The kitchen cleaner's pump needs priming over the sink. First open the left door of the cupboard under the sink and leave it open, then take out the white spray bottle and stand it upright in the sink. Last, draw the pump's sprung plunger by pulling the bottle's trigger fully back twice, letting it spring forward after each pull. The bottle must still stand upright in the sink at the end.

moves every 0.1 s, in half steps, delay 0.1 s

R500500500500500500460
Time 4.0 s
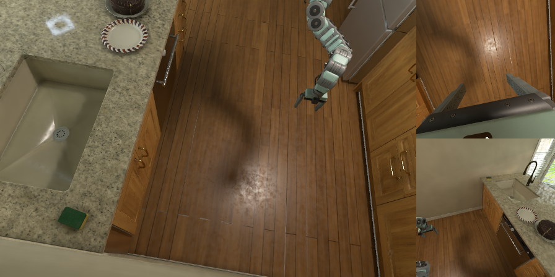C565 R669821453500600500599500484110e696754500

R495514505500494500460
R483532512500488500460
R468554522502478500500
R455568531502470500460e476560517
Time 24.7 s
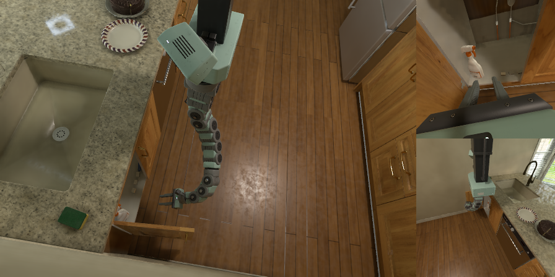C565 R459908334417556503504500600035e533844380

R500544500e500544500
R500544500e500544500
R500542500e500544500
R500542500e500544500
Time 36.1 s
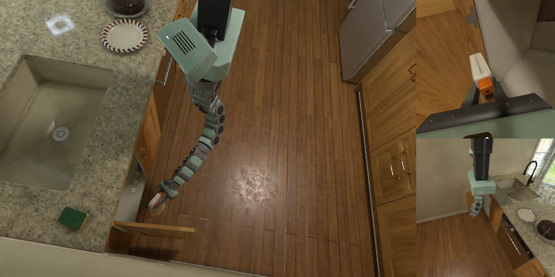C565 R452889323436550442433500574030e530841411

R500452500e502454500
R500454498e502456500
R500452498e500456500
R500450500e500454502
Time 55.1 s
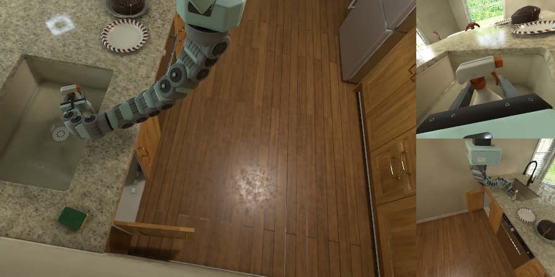C565 R354793444470544585594500533062e429751391

R500498502500500500490
R500498500502500500490
R500498500502500500490
R500498500502500498490
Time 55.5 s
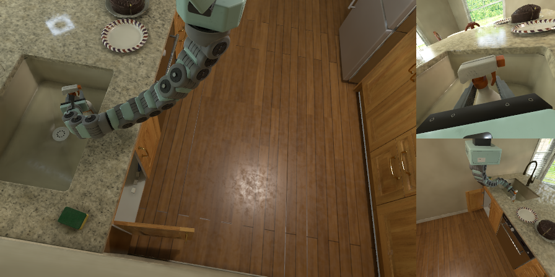C565 R354793444470544585594501533051e430752391

R500498500500500498500
hold
hold
hold
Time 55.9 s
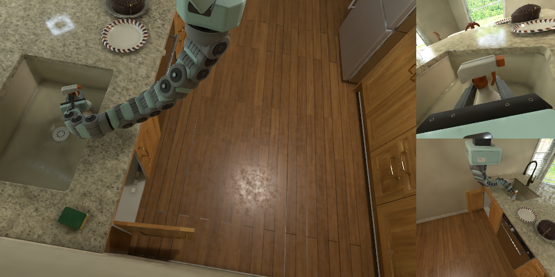C565 R354793444470544585594501533050e430752391

hold
hold
R500500500502500498540
R500500500502500498540
R500500500500500498540
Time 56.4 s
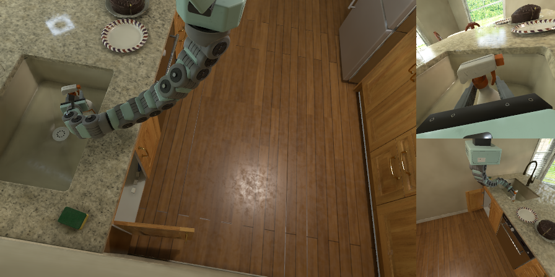C565 R354793444470544585594501533049e430752391

R500500500500500498540
R500500500502500498540
R500500498500500500540
R500498498500500500537
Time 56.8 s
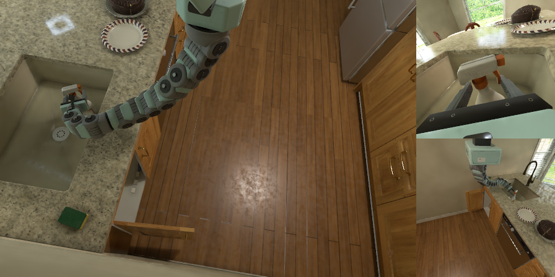C565 R354793444470544585594500533078e430752391

hold
hold
hold
hold
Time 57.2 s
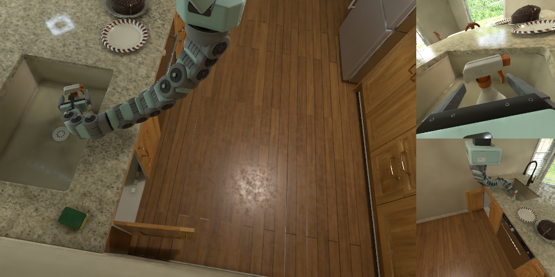C565 R354793444470544585594500533110e430752391

hold
R503498492
R509496475
R515494456
R520492445
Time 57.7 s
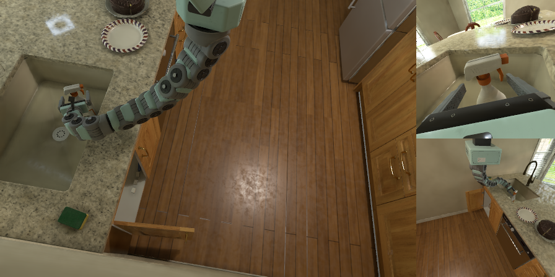C565 R355793441470544585594500533110e430752389

R521480441500498500500
R521462441500496500500
R516442448500494500500
R511424456502490498500
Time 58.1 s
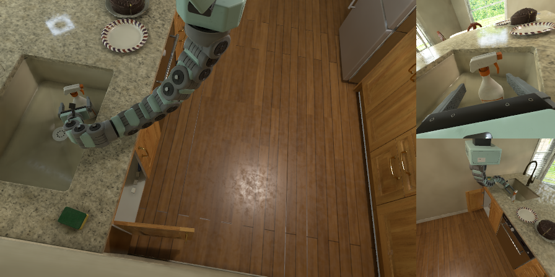C565 R360787428468544584593501536110e435752383

R506414465502488500500
R504412469502488500500
R503426475502490500500e510484485
R502444482502494500500
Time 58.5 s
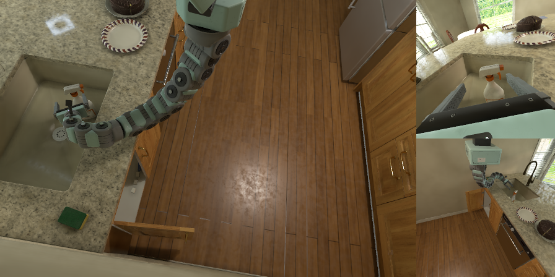C565 R361770421460545580590501544110e440749381

R501468492502498500500
R500484496
hold
hold
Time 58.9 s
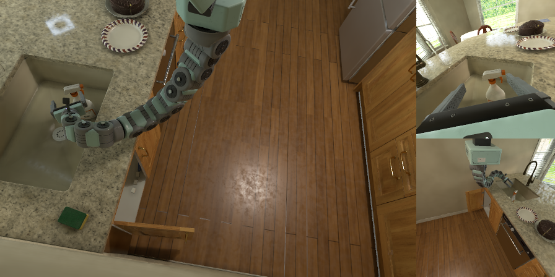C565 R361764419459544580589500546110e440747379

hold
hold
hold
hold
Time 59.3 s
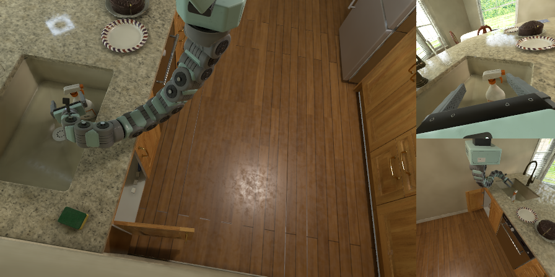C565 R361764419459544580589500546110e440747378

hold
hold
hold
